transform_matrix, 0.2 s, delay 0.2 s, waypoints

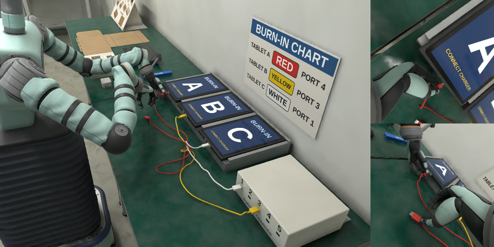R 462 -71 74, -3 8 -100, 95 31 -1, 27, tips 13 20 105, 18 59 105, 3 59 105. L 575 45 46, 31 -92 -25, -7 -28 96, 0, tips 12 -33 104, 18 -46 106, 2 -45 106. Base. Camera 238 -1113 720, 29 76 -58, 94 -35 0
right matrix: -0.312 0.949 -0.032 0.462 0.946 0.314 0.080 -0.071 0.086 -0.005 -0.996 0.074; gripper: 0.027; thumb: 0.013 0.020 0.105; index: 0.018 0.059 0.105; middle: 0.003 0.059 0.105
left matrix: 0.948 -0.066 0.311 0.575 0.281 -0.281 -0.918 0.045 0.148 0.958 -0.248 0.046; gripper: 0.000; thumb: 0.012 -0.033 0.104; index: 0.018 -0.046 0.106; middle: 0.002 -0.045 0.106
base: 0.000 0.000 0.000

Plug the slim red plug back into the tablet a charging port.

right matrix: -0.312 0.949 -0.033 0.463 0.946 0.314 0.080 -0.070 0.086 -0.006 -0.996 0.073; thumb: 0.013 0.019 0.104; index: 0.018 0.059 0.106
left matrix: 0.947 -0.068 0.314 0.581 0.286 -0.264 -0.921 0.045 0.146 0.962 -0.231 0.046; thumb: 0.019 -0.065 0.085; index: 0.016 -0.023 0.094; middle: 0.004 -0.032 0.099
base: 0.000 0.001 0.000
